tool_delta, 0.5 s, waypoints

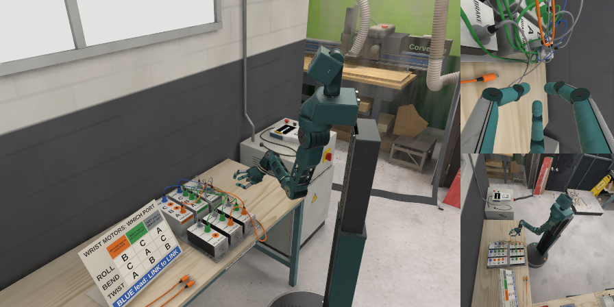R 18 1074 1652, -81 48 34, -6 -64 76, 29, tips 0 -23 153, 19 11 152, -20 11 152. Base. Camera 1252, -1 48 88, 100 2 0

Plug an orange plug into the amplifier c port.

R457458538507489531501i500500500m500500500 B500500500
